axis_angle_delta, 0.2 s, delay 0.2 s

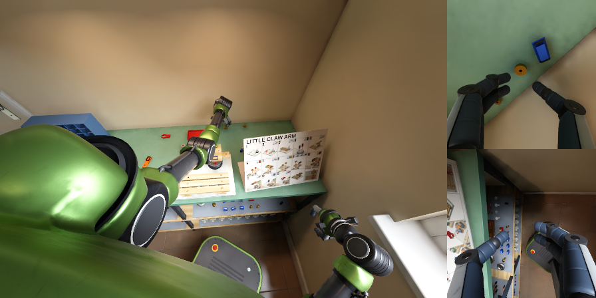R 400 -241 904, 26 -1 -97, -75 -63 -19, 41, tips 0 -30 145, 12 28 147, -12 29 147. L 803 390 862, 25 -13 -96, 47 88 0, 36, tips 0 27 145, 12 -26 146, -12 -26 146. Base. Camera 100 35 1577, 54 28 -79, 46 -89 0

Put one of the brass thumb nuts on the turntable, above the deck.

right position: 0.0 0.0 0.0; gripper: 4.2; thumb: 0.0 0.1 0.0; index: 0.0 0.0 0.0; middle: 0.0 0.1 0.0
left position: 0.0 -0.2 -3.0; gripper: 3.6; thumb: 0.0 0.0 0.0; index: 0.0 0.1 0.0; middle: 0.0 0.0 0.0
base: 0.0 0.0 0.0
